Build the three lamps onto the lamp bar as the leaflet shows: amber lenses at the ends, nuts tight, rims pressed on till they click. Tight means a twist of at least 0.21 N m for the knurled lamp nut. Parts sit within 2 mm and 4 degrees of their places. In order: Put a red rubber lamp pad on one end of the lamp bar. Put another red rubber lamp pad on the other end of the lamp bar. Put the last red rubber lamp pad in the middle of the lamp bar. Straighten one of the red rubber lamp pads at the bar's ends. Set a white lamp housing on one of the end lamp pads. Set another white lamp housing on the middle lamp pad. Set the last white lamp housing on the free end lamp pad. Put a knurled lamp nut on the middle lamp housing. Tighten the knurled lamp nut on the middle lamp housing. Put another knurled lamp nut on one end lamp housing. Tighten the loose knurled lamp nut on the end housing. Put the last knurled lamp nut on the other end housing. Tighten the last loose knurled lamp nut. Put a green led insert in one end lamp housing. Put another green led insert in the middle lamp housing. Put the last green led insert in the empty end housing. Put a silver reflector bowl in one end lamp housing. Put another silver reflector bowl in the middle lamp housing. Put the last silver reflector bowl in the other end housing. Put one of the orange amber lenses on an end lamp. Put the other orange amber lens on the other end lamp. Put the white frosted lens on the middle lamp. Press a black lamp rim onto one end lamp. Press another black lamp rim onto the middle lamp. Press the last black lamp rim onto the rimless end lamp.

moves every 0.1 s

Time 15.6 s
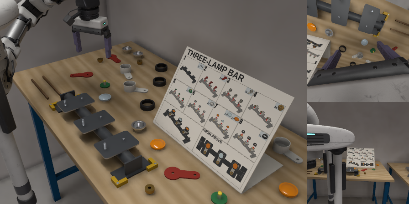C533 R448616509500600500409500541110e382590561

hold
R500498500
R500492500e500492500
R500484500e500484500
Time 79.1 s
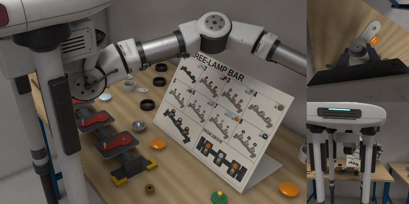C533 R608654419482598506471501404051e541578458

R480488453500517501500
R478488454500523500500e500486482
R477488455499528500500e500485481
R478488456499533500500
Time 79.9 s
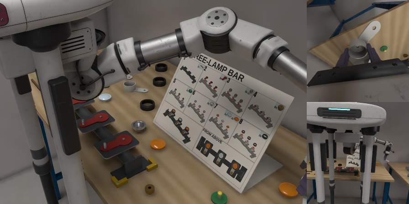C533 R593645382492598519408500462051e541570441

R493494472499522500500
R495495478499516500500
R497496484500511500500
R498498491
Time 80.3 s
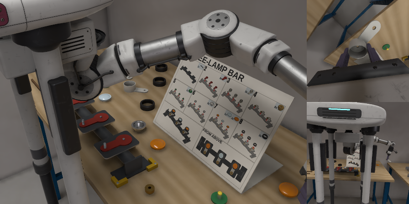C533 R591643373497598520401500483051e541570435

R500499497
R500500500500500500500
hold
hold
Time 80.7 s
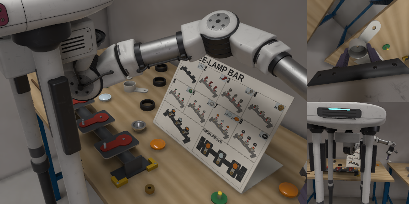C533 R591643373497598520401500483051e541570434

B499502500
B499505500
B498508500
R500499501 B497511500
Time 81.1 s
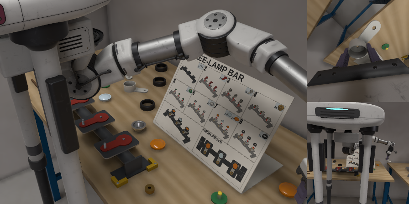C533 R589643374497598520401500483051e539570435

B497514500
B496517500
B495520500
B495523500
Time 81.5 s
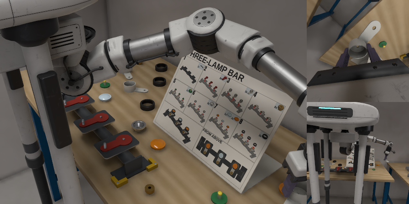C533 R583643379497598520401500483051e534570440

B495526500
B494529500
B493531500
B492533500
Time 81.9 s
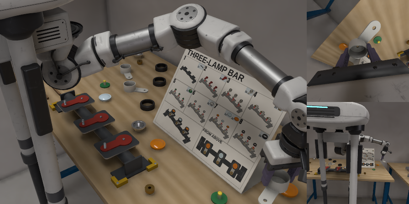C533 R573643388497598520401500483051e524570448

B491535500
B491537500
B491539500
B491540500
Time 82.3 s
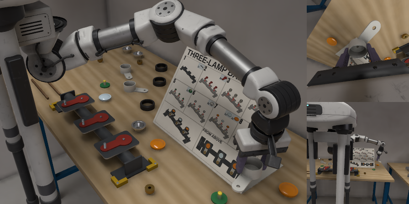C533 R560643399497598520401500483051e511570458

B491542500
B491543500
B490544500
B490544500
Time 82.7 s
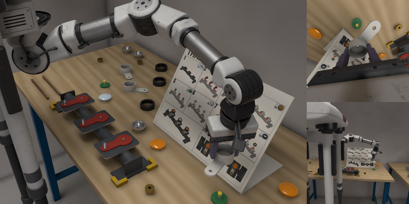C533 R545643411497598520401500483051e497570471

B489545500
B489545500
B490545500
B490545500
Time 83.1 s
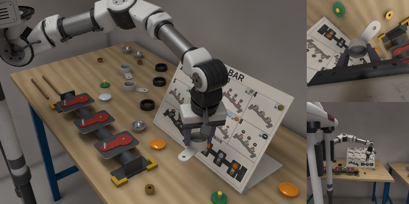C533 R527643426497598520401500483051e478570487

B490545500
B490544500
B490543500
B491541500
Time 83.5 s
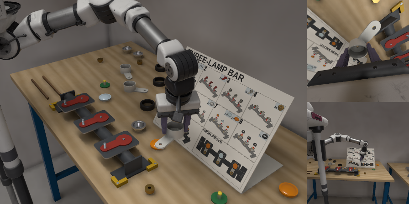C533 R514643437497598520401500483051e466570497

B491540499
B491539499
B491537500
B492534501
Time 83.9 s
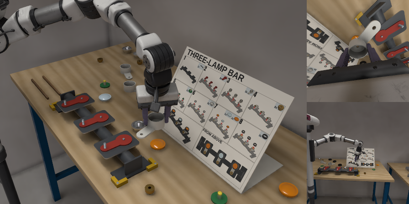C533 R501643448497598520401500483051e453570508

B493532500
B493530500
B494528500
B494526500
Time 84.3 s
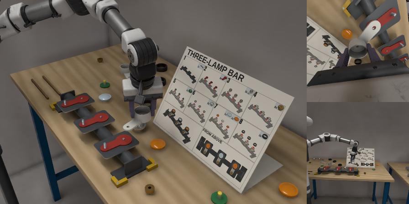C533 R491643456497598520401500483051e442570516

B495523500
B496519500
B496516500
B497513500
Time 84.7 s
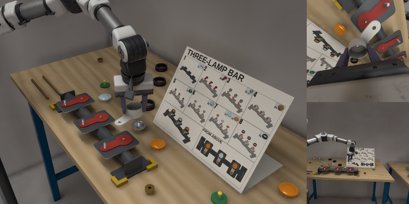C533 R484643462497598520401500483051e435570523

B498511500
B498507500
B499504500
hold
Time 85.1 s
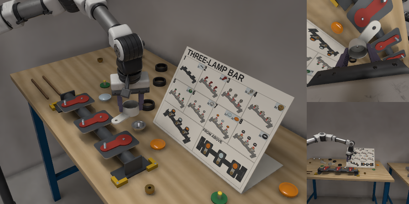C533 R483643463497598520401500483051e433570524

hold
hold
hold
hold
R497501492500503500500
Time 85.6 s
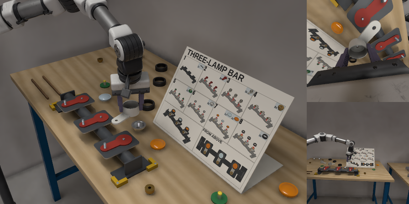C533 R483643463497598520401500483051e433570524

R493503483500506500500
R490506475500510500500
R489510473500513500500
R490514476500513500500
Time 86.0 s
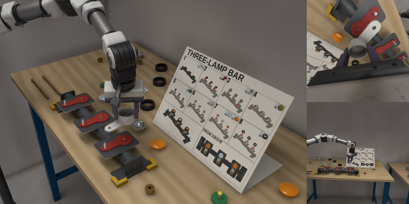C533 R479645454500598520400500497051e433572518

R493517482500511500500
R497517490499506500500
R499514496499503500500
R500507500
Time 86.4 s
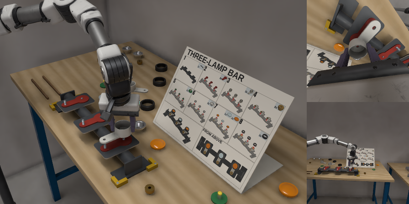C533 R477652449502598520400500508051e434576515

R500502500
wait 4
R500500500
R500501501
R500502501
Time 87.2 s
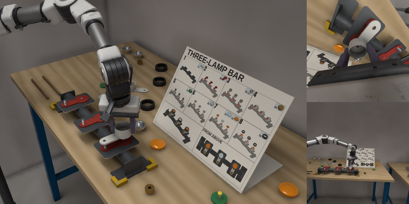C533 R477653449502598519400500508051e434576515

R500503500
R500505500
R500507500
R499505500
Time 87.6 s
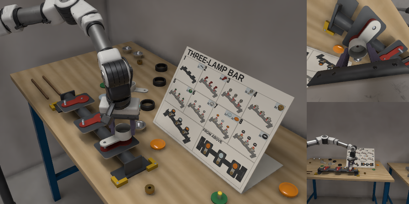C533 R477656449502598520400500508051e434577515

hold
R500499500
hold
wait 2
R501500500
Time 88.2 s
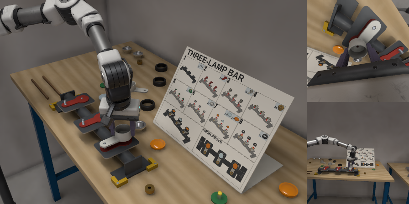C533 R477656449502598519400500508051e434577515

hold
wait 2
R500501500
R500504500
R500506500
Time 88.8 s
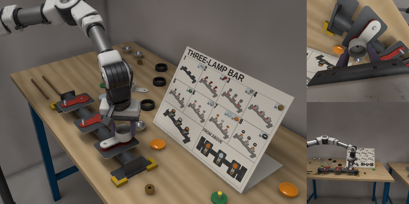C533 R477657449502598520400500508051e434578515

R500506500
R500505500
R500504500
R500503500
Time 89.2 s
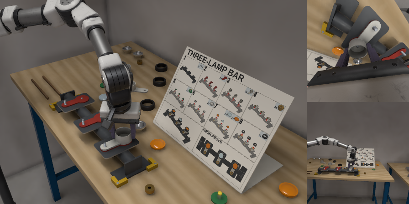C533 R477659449502598520400500508051e435579515

hold
hold
R500502500500500500517
hold
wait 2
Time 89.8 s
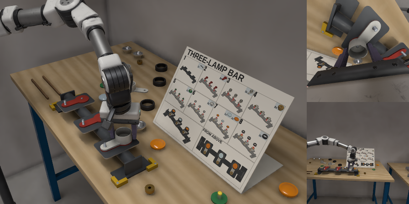C533 R477659449502598520400500508065e435579514

hold
hold
hold
hold
R500491500
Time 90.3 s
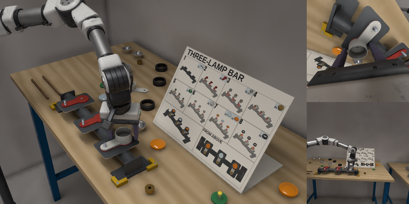C533 R477659449502598520400500508068e435579514

R500481501499499501504
R500474504498498501500
R500473510499497500500
R499477521499495500500
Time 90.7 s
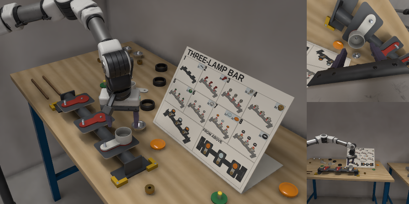C533 R477648452501598518400500505072e434574518

R499482532498492500500
R499488543498489500500
R499493549498488500500e496495550
R499496551498487500500e494500553
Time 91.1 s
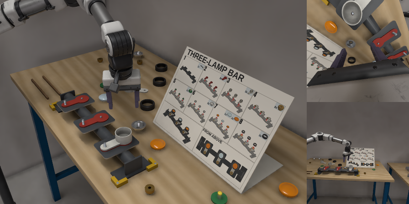C533 R477644471499599515401501489072e432569536

R499499552497485501500e493507553
R499501551497484500500e490506550
R499503551498483500500
R499504551498483500500
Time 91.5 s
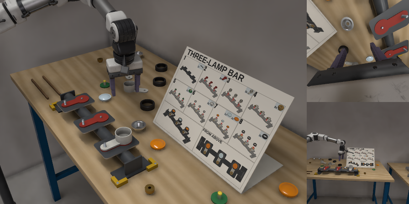C533 R476644494496599510406500465072e427570558

R499506551498483500500
R499507551498483499500
R500508551498483499500
R500509550498484499500
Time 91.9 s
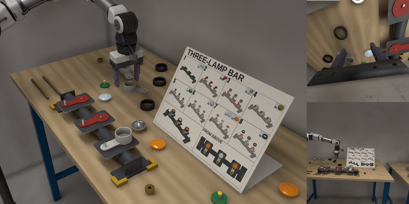C533 R476647516496600505419500442072e418569575

R500511550498484499500
R500513550498485499500
R500514549498486498500
R499516545499488498500
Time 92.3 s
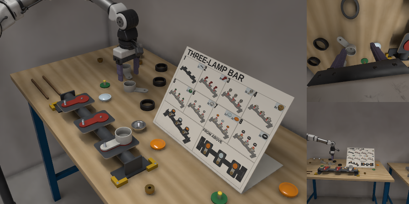C533 R475653538498600502433500425072e408571588

R500518540499490499500
R500520532499492499500
R500521523499494499500
R500518512500496499500
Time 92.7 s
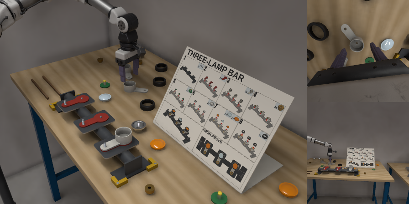C533 R475662550499600500442499419072e402575595

R500514506500498499500
R500507501500499499500
R500502500
R500500500
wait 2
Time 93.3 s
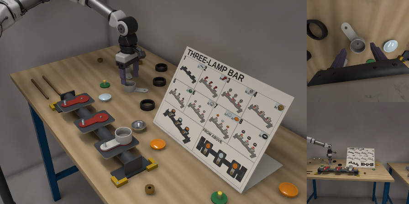C533 R475665551500600500443500418072e402577596

R500507501
R499513501
R499517501
R499518501
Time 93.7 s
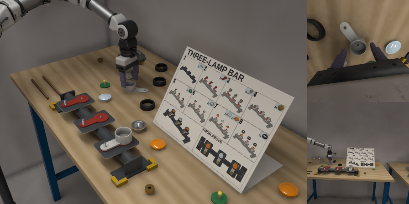C533 R475669551500600500443500418072e402580596

R500515501
R500511500
R500506500
hold
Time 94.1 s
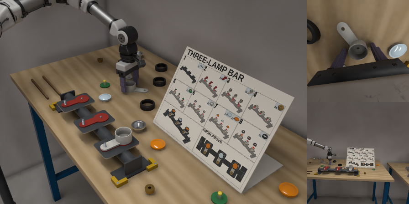C533 R474674551500600500443500418072e403582596

hold
R500500500500500500460
R500500500500500500460
R500500500500500500460
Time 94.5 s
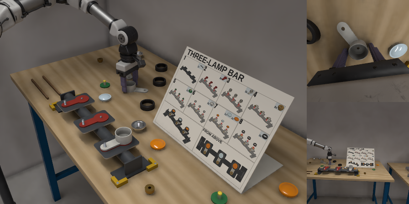C533 R474674551500600500443500418057e403582596

R500499500500500500460
R500500500500500500460
R500500500500500500490
R500500500500500500490
R500499500500500500490
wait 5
R500490500
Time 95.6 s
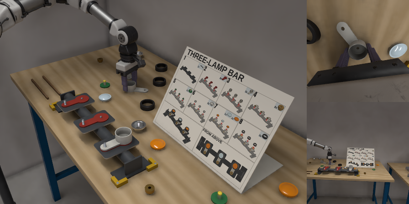C533 R474674551500600500443500418051e403582596

R500480500
R500476500
R500478500
R500487499
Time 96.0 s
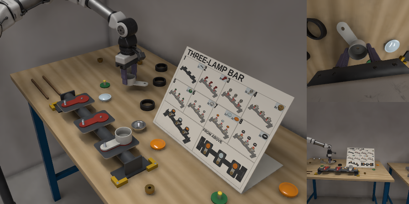C533 R475665551500600500443500418051e401578596

R500496500
hold
hold
R497497492500504500500
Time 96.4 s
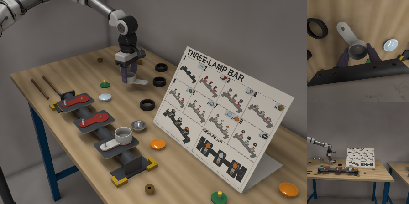C533 R475664551500600500443500418051e401577596

R495493483500509500500
R493490475500515500500
R491488470500521500500
R490485465500528500500
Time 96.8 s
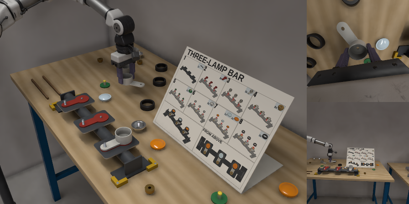C533 R472660541500600500427500432051e403575594

R489483461500533500500
R489483460500536500500
R490484462499538500500
R490485464499538500500
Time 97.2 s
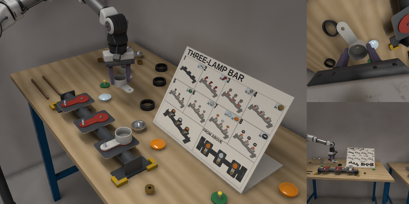C533 R467653524500600500402500479051e408573589

R490485465500538500500
R490486465500538500500
R490487464500538500500
R489489463500538500500
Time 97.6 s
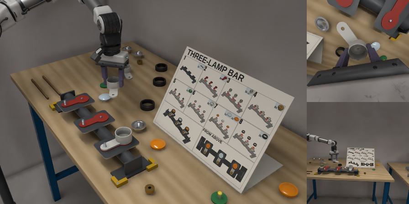C533 R463647509500600500407500536051e413573583

R489490462500538500500
R489493460500537500500
R489497459500536500500
R489502460499532500500
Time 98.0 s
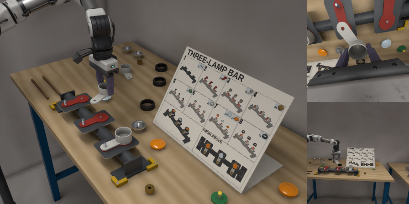C533 R459644491500600501441499580051e421575573

R490507464499527500500
R492514473499521500500
R494518481500515500500
R497517490500508500500
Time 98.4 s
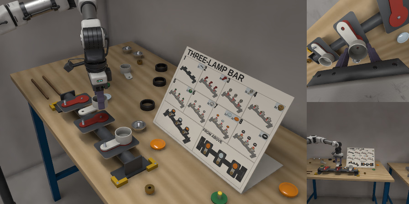C533 R455649479500600500470500595051e427579564

R499514497500503500500
R500507500
hold
hold
R500500500
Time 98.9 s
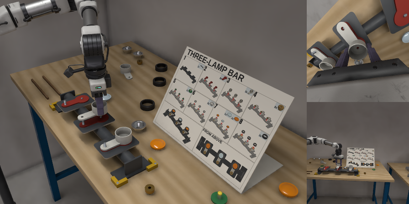C533 R455653478500600500473500596051e428581563

hold
R500500500500501500500
Re499496500
hold
hold
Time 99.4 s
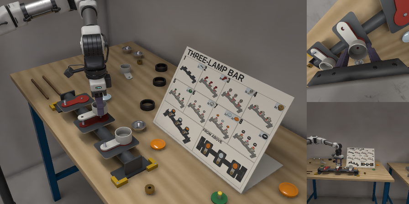C533 R455653478500600500474500596051e428580563

R500500500
R501501501
R501503501
R500503500
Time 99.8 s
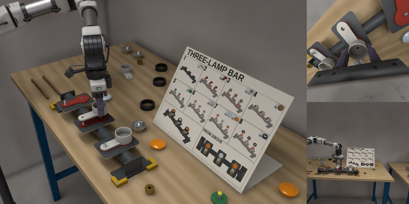C533 R455654478500600500474500596051e428580563

R500504500
R500505500
R500505500
R500503500
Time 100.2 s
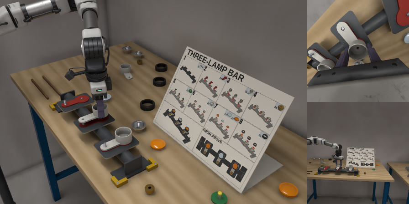C533 R455656478500600500474500596051e428582563

hold
hold
R500502501
R500504501
R500506500
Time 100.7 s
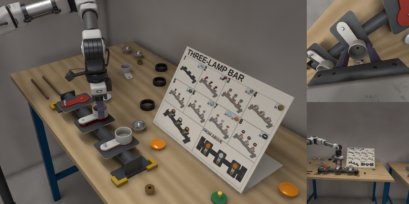C533 R455657478500600500474500596051e428582563

R500507500
R500506500
R500504500
hold
